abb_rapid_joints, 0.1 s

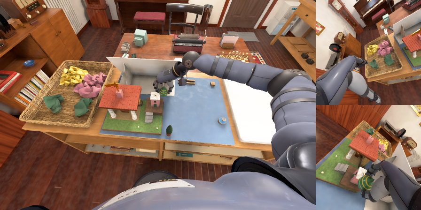R joints 70 47 -83 96 88 -49 -22, 543 -129 200, 0 0 -100, 41 91 0, 39, tips 15 18 124, 23 72 126, 6 71 125, -10 43 56, -22 42 51. L joints 6 72 39 117 79 -103 16, 398 463 464, 0 0 -100, -100 0 0, 96, tips 15 12 123, 21 -106 124, 4 -106 125, -13 -107 122, -28 -104 102. Torso joints 835. Base. Head -11 56. Camera 120 -14 714, 55 -11 -83, -20 -98 0
T_ROB_R: MoveAbsJ [69.5,46.5,-82.6,95.8,88.4,-48.9,-22.1], vmax, fine, tool0;
T_ROB_R: g_MoveTo 38.7;
T_ROB_R: Set_thumb [15.2,17.9,124.3];
T_ROB_R: Set_index [23.5,71.9,125.6];
T_ROB_R: Set_middle [6.4,71.1,125.0];
T_ROB_R: Set_ring [-10.1,43.1,55.5];
T_ROB_R: Set_little [-21.8,41.7,50.5];
T_ROB_L: MoveAbsJ [6.4,72.3,38.6,117.4,79.4,-102.8,16.1], vmax, fine, tool0;
T_ROB_L: g_MoveTo 96.0;
T_ROB_L: Set_thumb [15.0,12.0,123.1];
T_ROB_L: Set_index [21.1,-105.6,124.2];
T_ROB_L: Set_middle [4.0,-106.2,125.3];
T_ROB_L: Set_ring [-12.6,-106.9,121.5];
T_ROB_L: Set_little [-28.1,-104.4,102.2];
Set_torso [834.6];
Set_base [0.0,0.0,0.0];
Set_head [-11.5,56.1];

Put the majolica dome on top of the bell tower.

T_ROB_R: MoveAbsJ [70.7,42.2,-84.1,93.5,86.7,-48.0,-19.2], vmax, fine, tool0;
T_ROB_R: g_MoveTo 23.9;
T_ROB_R: Set_thumb [16.2,29.1,122.7];
T_ROB_R: Set_index [22.6,65.4,124.4];
T_ROB_R: Set_middle [6.3,65.3,123.2];
T_ROB_R: Set_ring [-10.2,43.4,55.3];
T_ROB_R: Set_little [-21.1,40.9,51.1];
